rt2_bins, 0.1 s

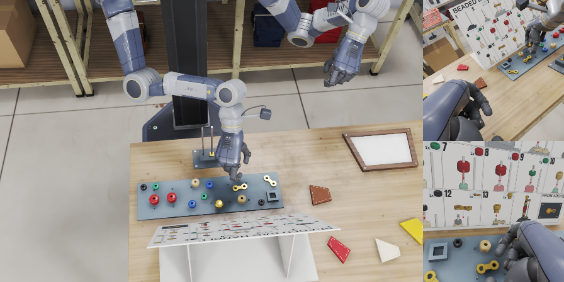R 539 136 81, 11 35 -93, 87 -49 -8, 17, tips 17 24 106, 17 70 108, 6 43 75, -10 40 66, -21 39 60. L 318 401 203, -8 -33 -94, -97 26 0, 17, tips 17 -24 107, 17 -69 107, 6 -43 74, -10 -41 66, -21 -40 59. Base. Camera 1102 -10 1101, -55 5 -83, 9 100 0

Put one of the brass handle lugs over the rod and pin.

0 126 143 119 125 124 129 208 128 128 128 128 128 128 128 128 128 128 128 128 128 128 128 128 128 128 128 128 128 208 128 128 128 128 128 128 128 128 128 128 128 128 128 128 128 128 128 128
